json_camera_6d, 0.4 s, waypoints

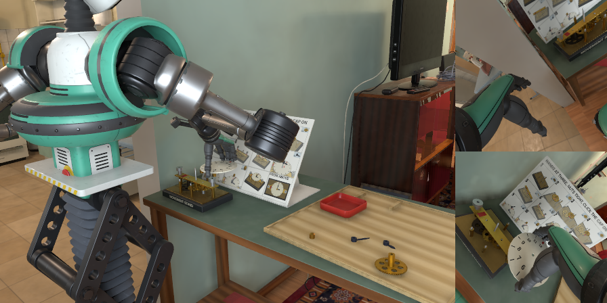R -34 51 1316, 5 94 33, 40 -33 86, 96, tips 15 -18 120, 21 111 122, 4 108 125, -13 108 120, -27 100 105. L -432 49 1455, 5 95 29, -68 24 -69, 96, tips 15 12 123, 21 -106 124, 4 -106 125, -13 -107 122, -28 -104 102. Base. Camera 1390, -5 -96 -29
{"right": {"position": [-0.034, 0.051, 1.316], "rotation": [-0.914, -0.089, 0.396, 0.403, -0.326, 0.855], "gripper": 0.096, "thumb": [0.015, -0.018, 0.120], "index": [0.021, 0.111, 0.122], "middle": [0.004, 0.108, 0.125], "ring": [-0.013, 0.108, 0.120], "little": [-0.027, 0.100, 0.105]}, "left": {"position": [-0.432, 0.049, 1.455], "rotation": [0.733, 0.168, -0.660, -0.679, 0.245, -0.692], "gripper": 0.096, "thumb": [0.015, 0.012, 0.123], "index": [0.021, -0.106, 0.124], "middle": [0.004, -0.106, 0.125], "ring": [-0.013, -0.107, 0.122], "little": [-0.028, -0.104, 0.102]}, "base": [0.000, 0.000, 0.000]}

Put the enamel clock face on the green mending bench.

{"right": {"position": [0.013, 0.079, 1.278], "rotation": [-0.914, -0.096, 0.394, 0.403, -0.329, 0.854], "gripper": 0.096, "thumb": [0.014, -0.013, 0.121], "index": [0.020, 0.106, 0.123], "middle": [0.004, 0.105, 0.126], "ring": [-0.012, 0.107, 0.121], "little": [-0.028, 0.102, 0.104]}, "left": {"position": [-0.432, 0.049, 1.455], "rotation": [0.733, 0.169, -0.659, -0.679, 0.245, -0.692], "gripper": 0.096, "thumb": [0.015, 0.012, 0.123], "index": [0.021, -0.106, 0.124], "middle": [0.004, -0.106, 0.125], "ring": [-0.013, -0.107, 0.122], "little": [-0.028, -0.104, 0.102]}, "base": [0.000, 0.000, 0.000]}
